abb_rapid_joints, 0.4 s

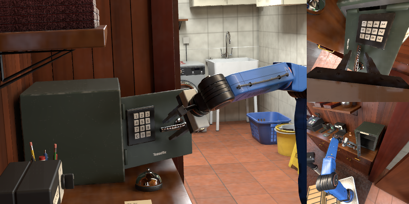R joints -82 3 89 -58 95 6, 574 431 1048, 82 -22 -53, 51 -13 85, 49. Camera -465 1730 1410, 64 -75 -16, -76 -64 -4
MoveAbsJ [-82.0,3.2,89.2,-57.7,94.6,5.6], vmax, fine, tool0;
g_MoveTo 49.0;

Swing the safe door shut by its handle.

MoveAbsJ [-81.8,3.1,89.4,-57.7,94.3,5.6], vmax, fine, tool0;
g_MoveTo 9.0;
